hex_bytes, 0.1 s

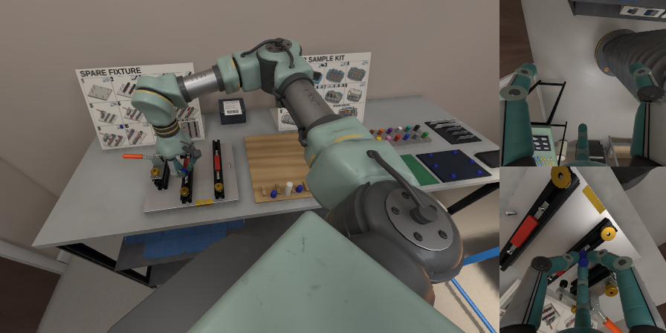R -204 450 381, 1 100 0, -90 0 -43, 13, tips 0 -15 146, 14 8 146, -12 7 146. L -435 229 -96, 0 100 0, 73 0 68, 142, tips 0 82 147, 71 -41 147, -71 -41 147. Base. Head -43 49. Camera 552, 0 75 66, 100 0 0

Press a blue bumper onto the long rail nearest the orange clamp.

80380980C7F58007E8FFF800800800800800800800800800800800800800800800000800800800800800800800800800800800800800800
